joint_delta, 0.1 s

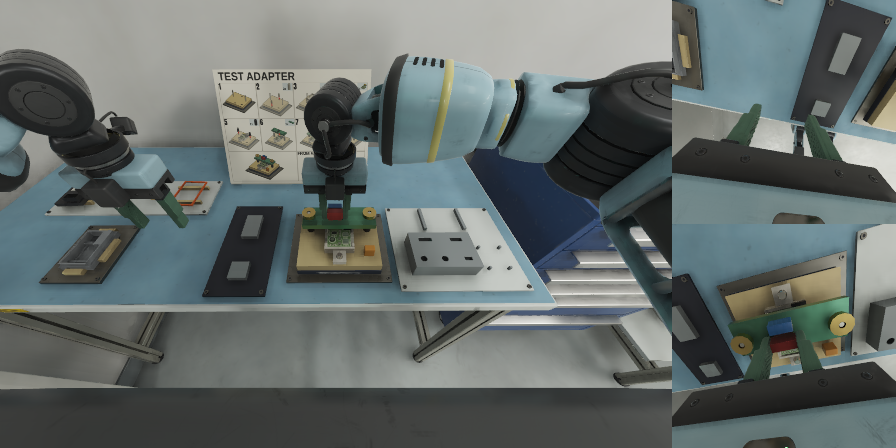R joints 128 10 -100 83 -78 83 71, 517 2 957, 0 0 -100, 0 -100 0, 33. L joints 122 62 -83 113 97 -100 -128, 455 314 1002, 0 0 -100, 1 -100 0, 62. Torso joints 405. Base. Head 0 50. Camera 191 0 1306, 64 0 -77, 0 -100 0

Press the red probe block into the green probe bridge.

R497500499501499498501467 B500500500 E500499
